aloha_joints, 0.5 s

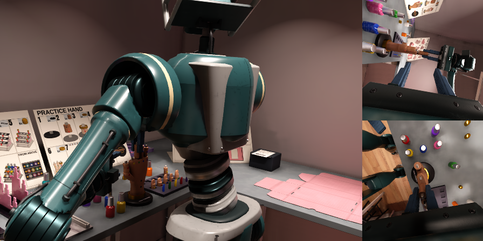R joints 105 35 -112 123 -87 72 -4, 351 -108 195, 0 0 -100, 100 0 0, 16. L joints -13 51 -36 130 138 -17 -19, 291 43 183, 38 -93 0, 0 0 100, 56. Torso joints 455. Base. Camera -479 772 527, 58 -79 -18, -79 -60 7
[-0.220, 0.897, -0.636, 2.262, 2.400, -0.292, -0.336, 0.51, 1.836, 0.611, -1.956, 2.153, -1.515, 1.261, -0.078, 0.14, 0.455, 0.000, 0.000, 0.000]

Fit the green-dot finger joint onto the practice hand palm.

[-0.220, 0.896, -0.636, 2.262, 2.400, -0.292, -0.336, 0.51, 1.829, 0.608, -1.961, 2.152, -1.525, 1.257, -0.073, 0.07, 0.455, 0.000, 0.000, 0.000]
